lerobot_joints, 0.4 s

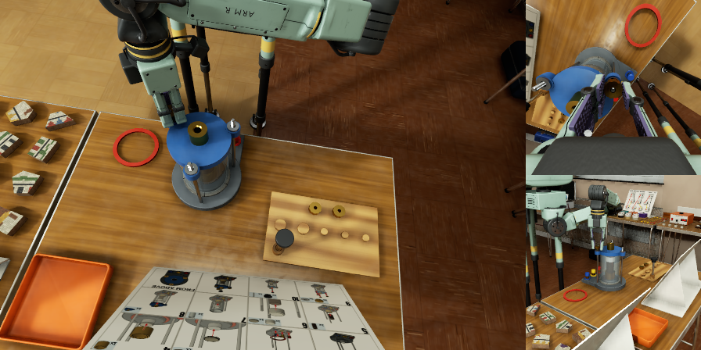R joints -61 103 60 129 61 104 167, 543 -34 985, 0 0 -100, -88 -48 0, 27. Torso joints 612. Base. Camera 883 134 1457, -43 4 -90, -8 99 8
{"j1.pos": -61.3, "j2.pos": 102.7, "j3.pos": 60.2, "j4.pos": 128.6, "j5.pos": 61.0, "j6.pos": 104.0, "j7.pos": 167.3, "grip.pos": 23, "t1.pos": 612.5, "forward.pos": 0.0, "left.pos": 0.0, "turn_left.pos": 0.0}

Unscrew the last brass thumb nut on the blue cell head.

{"j1.pos": -62.6, "j2.pos": 105.0, "j3.pos": 61.0, "j4.pos": 128.5, "j5.pos": 60.0, "j6.pos": 101.9, "j7.pos": 156.6, "grip.pos": 15, "t1.pos": 612.5, "forward.pos": -0.1, "left.pos": 0.0, "turn_left.pos": 0.0}
